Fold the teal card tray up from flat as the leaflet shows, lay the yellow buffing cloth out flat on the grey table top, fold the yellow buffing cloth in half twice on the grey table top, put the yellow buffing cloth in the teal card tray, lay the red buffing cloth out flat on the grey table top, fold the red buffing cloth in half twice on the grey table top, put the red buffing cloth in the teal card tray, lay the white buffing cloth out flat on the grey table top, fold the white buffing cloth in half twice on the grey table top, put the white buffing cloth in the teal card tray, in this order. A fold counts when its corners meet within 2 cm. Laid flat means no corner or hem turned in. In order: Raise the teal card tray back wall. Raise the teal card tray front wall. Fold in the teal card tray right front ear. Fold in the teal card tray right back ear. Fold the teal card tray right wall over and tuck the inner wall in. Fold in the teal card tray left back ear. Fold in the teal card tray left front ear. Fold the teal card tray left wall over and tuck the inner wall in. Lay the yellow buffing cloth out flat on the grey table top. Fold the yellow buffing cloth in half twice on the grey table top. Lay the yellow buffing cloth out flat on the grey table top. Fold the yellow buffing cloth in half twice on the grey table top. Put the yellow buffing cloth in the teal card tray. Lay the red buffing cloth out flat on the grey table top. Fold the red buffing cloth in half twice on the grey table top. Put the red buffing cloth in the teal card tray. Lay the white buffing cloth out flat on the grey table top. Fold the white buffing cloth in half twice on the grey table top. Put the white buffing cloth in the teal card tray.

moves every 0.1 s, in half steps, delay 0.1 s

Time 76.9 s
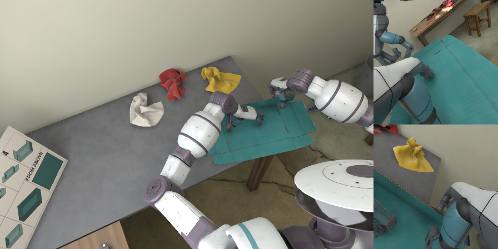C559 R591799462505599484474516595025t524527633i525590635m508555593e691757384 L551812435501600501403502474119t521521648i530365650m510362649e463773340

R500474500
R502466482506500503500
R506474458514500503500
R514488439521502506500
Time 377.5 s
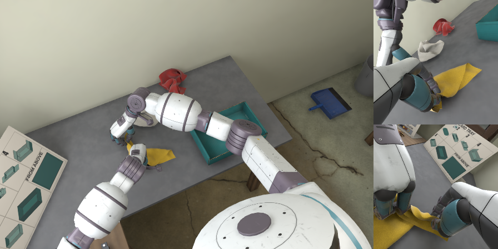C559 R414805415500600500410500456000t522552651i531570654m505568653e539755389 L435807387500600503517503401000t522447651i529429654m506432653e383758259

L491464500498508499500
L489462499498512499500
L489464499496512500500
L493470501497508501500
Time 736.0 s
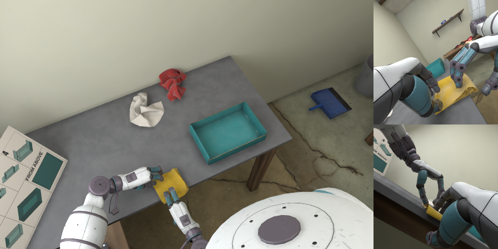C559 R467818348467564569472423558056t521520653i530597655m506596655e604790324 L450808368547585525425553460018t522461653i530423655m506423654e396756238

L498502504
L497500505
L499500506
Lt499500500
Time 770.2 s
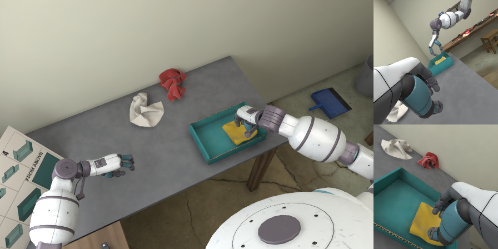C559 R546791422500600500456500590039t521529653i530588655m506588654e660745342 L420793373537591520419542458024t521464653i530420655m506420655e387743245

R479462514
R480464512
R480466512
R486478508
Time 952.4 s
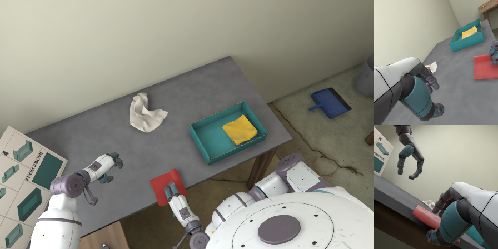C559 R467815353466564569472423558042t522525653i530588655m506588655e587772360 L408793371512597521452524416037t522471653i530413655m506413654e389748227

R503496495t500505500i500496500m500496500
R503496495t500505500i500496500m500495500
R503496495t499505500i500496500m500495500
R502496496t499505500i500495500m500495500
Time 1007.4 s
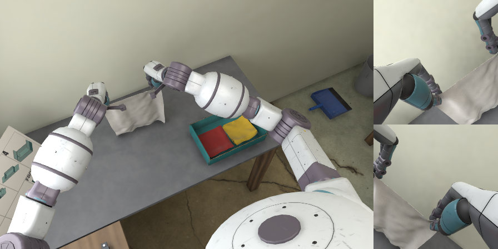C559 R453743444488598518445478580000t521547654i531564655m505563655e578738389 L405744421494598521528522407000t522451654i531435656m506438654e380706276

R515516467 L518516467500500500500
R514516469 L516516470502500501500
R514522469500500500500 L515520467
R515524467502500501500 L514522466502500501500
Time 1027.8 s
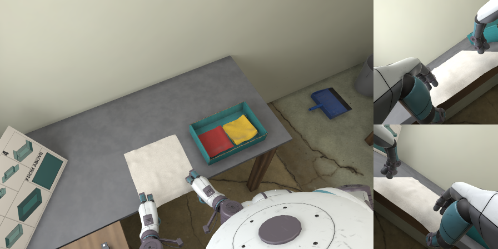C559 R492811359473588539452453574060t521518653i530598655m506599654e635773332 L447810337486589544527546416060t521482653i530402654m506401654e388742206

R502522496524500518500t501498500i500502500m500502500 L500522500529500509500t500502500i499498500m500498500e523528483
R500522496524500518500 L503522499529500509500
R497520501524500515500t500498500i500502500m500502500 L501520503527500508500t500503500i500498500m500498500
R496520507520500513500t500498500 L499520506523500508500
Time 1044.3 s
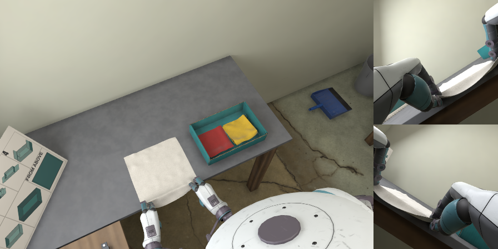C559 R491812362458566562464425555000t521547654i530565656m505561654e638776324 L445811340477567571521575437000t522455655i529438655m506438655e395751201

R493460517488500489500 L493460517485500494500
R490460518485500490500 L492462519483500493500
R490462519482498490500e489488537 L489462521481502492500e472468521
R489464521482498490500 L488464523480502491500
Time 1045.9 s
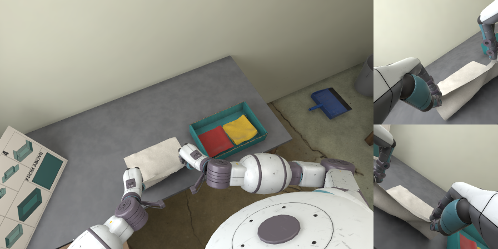C559 R482788381481596520446473580000t520547654i530564655m505561655e621767355 L436788359497596527530526408000t521454654i529438655m506440653e378730225

R484488534481500490500 L485490533480502491500
R484496534481500490500 L485496533480502491500
R484500534481500489500 L483500532480500491500
R485504533481500490500 L483504532480500491500
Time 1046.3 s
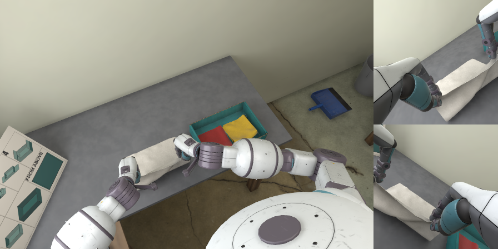C559 R479786387489599506445489583000t520547654i530564655m505561655e613763363 L433786365504599512530510405000t521454654i529438655m506440653e377725235

R485506533482500488500 L483508532479500493500
R482508533482500488500 L485510533479500493500e500486555
R482508533481500490500e459486525 L482510533479500493500
R484508534481500490500 L482508533480500491500
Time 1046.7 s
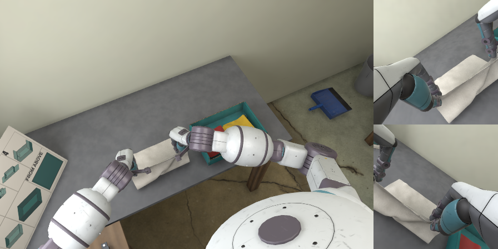C559 R476787393497600492445505583000t520547654i530564655m505561655e604761368 L430788371510599497530494405000t521454654i529438655m506440653e377723246

R484510534481500490500 L482510533481500492500
R485516533482500488500 L485516533481500494500
R485518533483500489500 L486518534481500494500
R484522534483500489500 L486522534479500493500
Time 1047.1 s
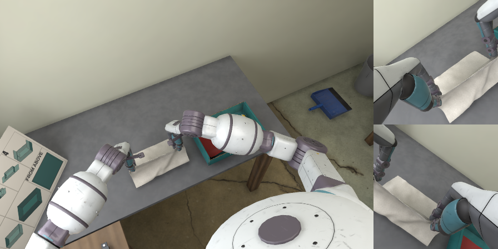C559 R473790400506597478446522581000t520547654i530564655m505561655e595759372 L426790377515597482530478407000t521454654i529438655m506440653e379722257

R485526533482502488500 L484524534479500493500
R485524533482500488500 L482524533480500496500
R485524533483500489500 L485526533480500496500
R485524533483500489500 L488528530481500494500
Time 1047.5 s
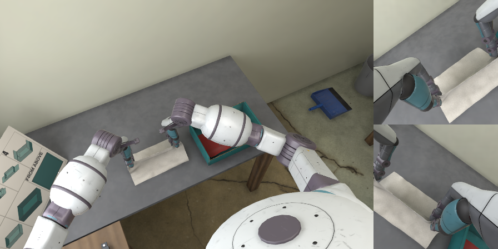C559 R470795406514592465449537577000t520547654i530564655m505561655e585757375 L423795384520592467528463412000t521454654i529438655m506440653e383723269

R484528530485500490500 L488528530482500495500
R486528529487500491500 L487528527484500496500
R489524521490500493500 L490524522488500498500
R491516516494502494500 L492518514492500498500
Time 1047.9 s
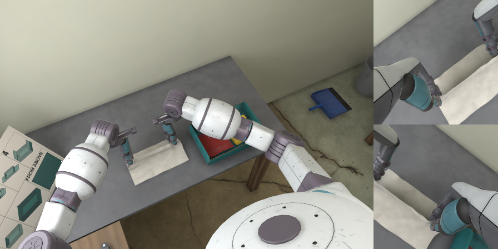C559 R467800412521586454452550572000t520547654i530564655m505561655e575755377 L421801390524586455526449418000t521454654i529438655m506440653e389724281

R496510507 L496510507496500500500
R499502502500500500500
hold
hold
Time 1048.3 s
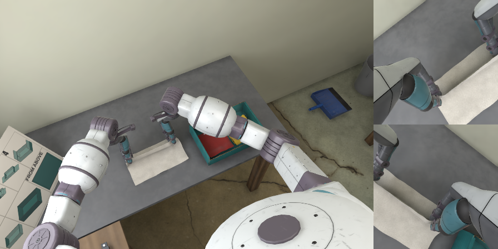C559 R466802414523584451454554570000t520547654i530564655m505561655e571754378 L420803391525583451526445420000t521454654i529438655m506440653e392725285

hold
hold
hold
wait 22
R501504503498500499500 L499502502498500499500
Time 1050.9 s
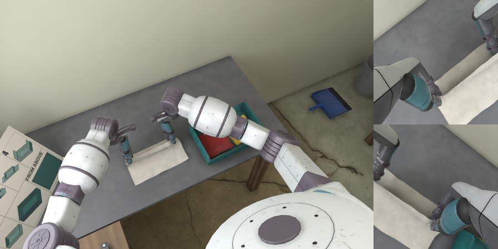C559 R466802414523584451453554570000t520547654i530564655m505561655e571754378 L420803391525584451526446420000t521454654i529438655m506440653e391725285

R500506504495500497500 L499504506496500498500
R498508508493500496500 L497506510493500496500
R494510511491500495500 L494508511490500497500e513494527
R494512511492500493500 L494510511490500497500
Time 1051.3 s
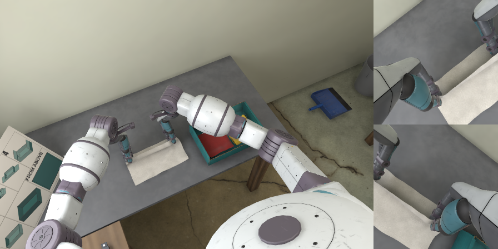C559 R466803415524582448455557568000t520547654i530564655m505561655e570754378 L420804393526581448525442422000t521454654i529438655m506440653e393725288

R495512509492500493500 L496510511492500498500
R497510510491500495500 L494508511492500498500
R498510508491500495500 L497508510492500498500
R501512507494500494500 L496510507490500497500
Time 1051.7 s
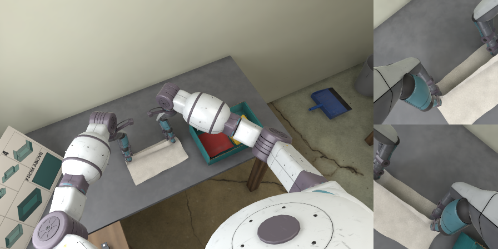C559 R465806417528576442457564564000t520547654i530564655m505561655e563752379 L419806395528577442523436427000t521454654i529438655m506440653e397725295

R499514506494500494500 L496512507492500498500
R497512505495500497500 L497510505494500499500
R497508505496500498500 L497508505496500500500
hold
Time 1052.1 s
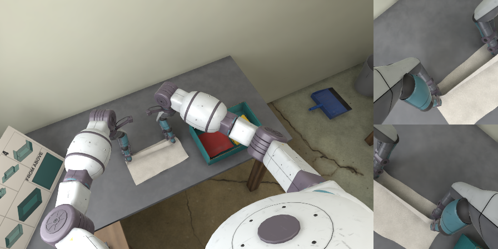C559 R465808418530573439459568561000t520547654i530564655m505561655e559751379 L418808396529574439522433430000t521454654i530438655m506440653e400725298

hold
hold
hold
R500500500
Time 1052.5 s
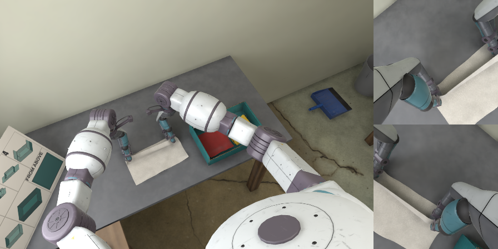C559 R465808418530573439459568561000t520547654i530564655m505561655e559751379 L418808396529573439523432430000t521454654i530438655m506440653e401725300

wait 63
R499500502
R498500504
R498498508
R498498508 L501500498498500499500
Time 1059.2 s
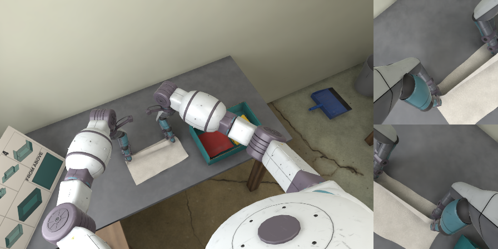C559 R465808419530573439460568561000t520547654i530564655m505561655e558751379 L418808396529573439523432430000t521454654i530438655m506440653e401725299

R498498508500498500500
hold
R499500502t502511497i499494498m501500499 Lt501490496i500505498m500499500
Rt502504498i499503500m501506500 Lt501496498i500497500m500493501
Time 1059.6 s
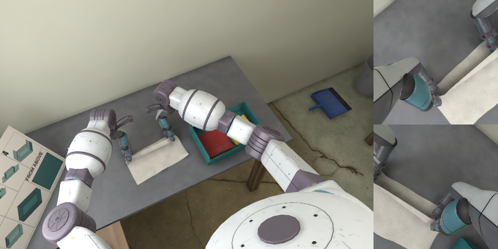C559 R464808420531573439459568561000t520547654i530564655m506561654e557750379 L418808396529573438522432430000t521454654i530438655m506440653e401725300

Rt501499499i499508501m500509500 Lt500500499i500491501m500490501
Rt502498499i500504498m500509500 Lt501500499i500490500m500491501
Ri500506498m500505500 Li500494498m500496500
Ri500506498 Li500493498
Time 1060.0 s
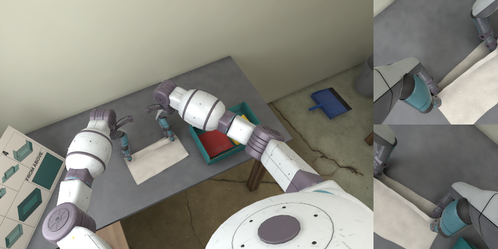C559 R464808420531573439459568561002t521546653i530566655m506570654e557750379 L418808396529573438522432430003t521454653i529432655m506430654e401725300

Ri500504500 Li500497500
Rt500498500i500503501m500502500 Lt500502500i500497501m500497500
Lt500503500
Rt500497500i500502500m500502500 Li500498500
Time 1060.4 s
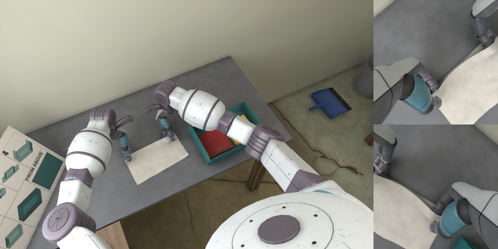C559 R464808420531573439459568561009t522543653i530573654m506573654e557750379 L418808396529573438522432430009t521457653i529427654m506427654e401725300

Rt500497500i500503500m500503500 Lt500504500i500497500m500497500
Rt500497500
hold
Rt500498500i500502500m500503500 Lt500502500i500498500m500498500
hold
Rm500503501
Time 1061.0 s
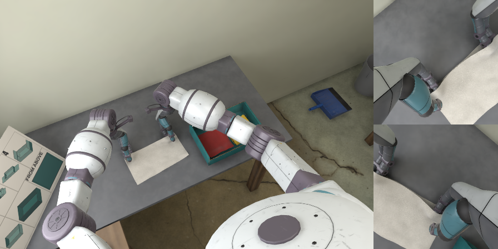C559 R464808420531573439459568561016t521540653i530576654m506575654e557750379 L418808396529573438522432430016t521461653i530424654m506424654e401725300

Rm500503501
hold
Rm499503501 Lm500499501
hold
Rt500497500i500502500m499506501 Lt500502500i500498500m500496500
R498500504 L501500503m500496500
R499498506m500506501 L499498506i500498500
R496496511500502500500t500496500i500504500m500510501 L497496510t500504500i500495500m500492501
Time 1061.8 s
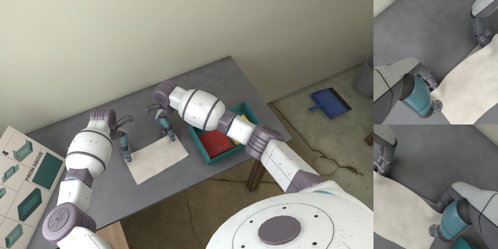C559 R464807420531573439459568561021t521537653i530579654m505579654e557749380 L418807396529573438522432430021t521463653i530421654m506422654e401725300

R494494515t500498500i500502500m501507501 L493494512500502500500t500502500i500498500m500494501
R490494518503502499500t500495500i500505500m501510501 L491494516502502501500t501505500i500496500m500492500
R490494519504500502500t500498500i500502500m500506501e492484507 L491494520504500502500t501502500i500498500m500496500
R489496521505500503500t500495500i500505500m500508500 L489494521505500503500t500505500i500495500m500497500
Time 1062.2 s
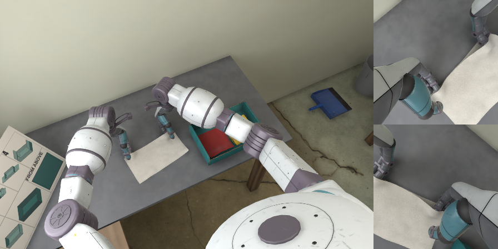C559 R463806423530574440460567562032t521533653i530583654m506587655e555748380 L417806399529573438522432430030t521467653i530417654m506414654e403724302

R492494523505500503500t500498500i500503500m500504500 L489494521508500502500t500503500i500498500m500500501
R491492516509500505500t500495500i500505500m500503500 L491494516510500503500t500505500i500496500m500498500
R496484511511502506500t500497500i500503500m500501500 L494488511511500506500t500502500i500498500m500500499
R500478504514502508500t501496500i500503500m500499500 L497480505514498508500t500504500i500496500m500498499
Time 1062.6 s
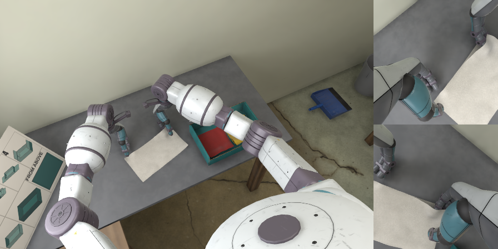C559 R461805428528578444458562566042t521528653i530588654m506592655e555746382 L415805403527578443524438426039t521471653i530413654m506412654e403723302

R500474500516502509500i500502500 L500474500516498509500t500502500i500498500
R502476496517500507500t500497500i500502500 L500474496519498508500t500503500i500497500m500497500e465488460
R503478495517500507500i500502500m500501499 L500476496517500507500
R502480496512500507500 L500480496513500505500t500502500i500498500m500498500
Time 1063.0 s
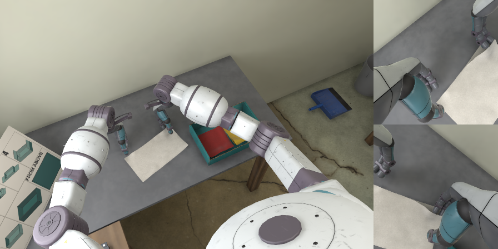C559 R461800428523585453455553572045t521525653i530591654m506591655e561747382 L414800403523585453528448419044t521474653i530410654m506410654e397722296

R502488496509502505500m500501500 L505486496510498503500
R501494498
R500500500502500501500 L500498500502500501500
hold
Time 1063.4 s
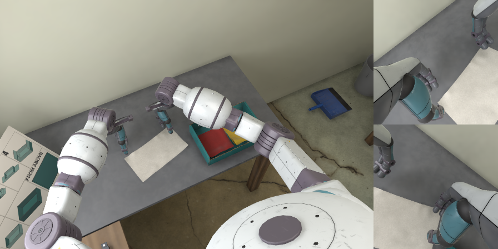C559 R461798428520588458455547576047t521525653i530592654m506592654e565748381 L415798403521588458530453417046t521475653i530408654m506408654e393720291

hold
R500500500504500502500 L503498499504504500500
R499498497509500505500 L508498498511510501500i500501500m500501500
R500500496514502508500m500499500 L513500493517516502500
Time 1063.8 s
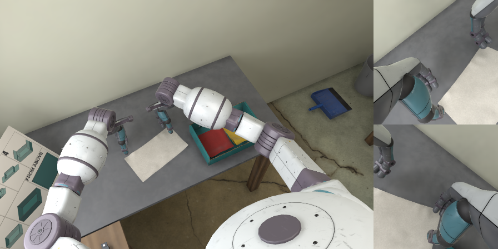C559 R461798428520589460454545577047t521525653i530592654m506592654e566748381 L415798403519589459528455415046t521475653i530408654m506408654e393721291

R500500496519502508500t500501500i500499500 L516500491520520504500t500499500
R501500494520502509500t500503500i500498500 L519500490521520503500t501497500i500501500
R501500494521502511500t500501500i500499500m500499500 L519500490524520502500t500500501
R502502496521502511500t500502500i500499500 L517502489524522502500t500499500i500501500
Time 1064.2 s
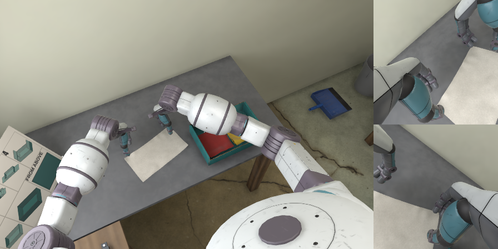C559 R461798427513595472453531582044t521526653i530590654m506591654e572751380 L418798402512595471516469406044t521474653i530410654m506409654e390722283

R502504496522502510500t500500501m500499500 L519504490523522503500t500496500i500503500m500502500
R502502496522502510500t500502500i500498500e533512493 L518502492523522503500t500499500i501500500m500499500e483506461
R501504494519502511500t500499500i500499500m500499500 L517502489524522502500i500500501m500500501
R501504494519502510500t500499500 L517502489522522501500i500499500m500501500
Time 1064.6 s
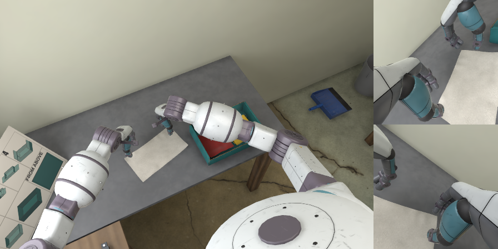C559 R461799427506599487452514587042t522527653i530589654m506590654e579755377 L422798401506599487501486401041t521472653i530411654m506409654e386725274

R500502496522502510500t500499500m500499500 L516502491521520503500i500501500m500501500
R501504494522502510500 L518502492523520503500m500501500
R501504494519502510500t500501500m500499500 L517504489524522502500t500499500i500501500m500501500
R501508494519502510500t500504500i500498500 L517506489523524499500
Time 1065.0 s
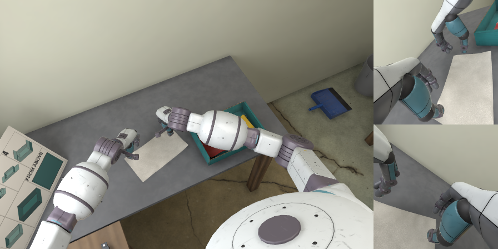C559 R460799427497600504453495588042t521527653i530589654m506589654e586759373 L426799399502600505483505402041t521473653i530411655m506411654e383728264

R503508495520502509500t500501500i500499500 L516508488521524495500m500501500
R504514493519502508500t500502500i500499500m500499500 L517514486519524494500m500501500
R504514493518504510500t500499500 L514514487518524492500i500501500m500501500
R503516490518504510500e519518478 L514516487518526492500
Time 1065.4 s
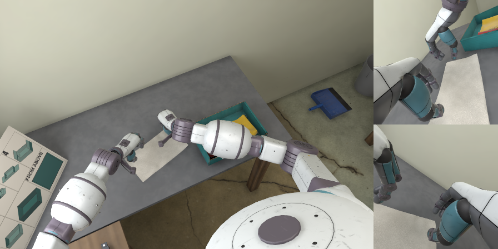C559 R461801426492598516455482588039t522529653i530588654m506588654e590762370 L429800397506598517469518407040t521472653i530412655m506412654e382729259

R503514490519504508500t499500500m500499500 L514516487518526492500t500499500i500501500m500501500
R504514493519504508500t500504500i500499500 L516516488518526492500t500496500i500502500
R504516493516504509500t500501500 L512516491516524491500t500499500i500501500
R503518495512502507500 L508516493513516493500e512534486
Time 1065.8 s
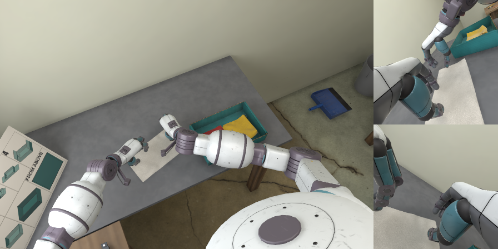C559 R461804425486594530460467585036t521531653i530587654m506587654e594767364 L433804395517594529452533419036t521470653i530414655m506413654e383732254

R500518496507500504500 L505516496507510495500
R501518498 L504516497
R500514500502500501500 L502514501
R500514500 L502514501
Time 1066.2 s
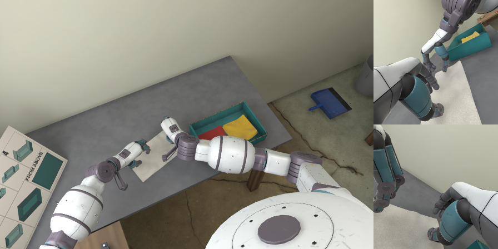C559 R461807425484593533461463584037t521529653i530586654m506587654e595769362 L434806394521593531449537422037t521471653i530414655m506413654e384736253

R500510500 L502510501
R500506500
hold
L500500500
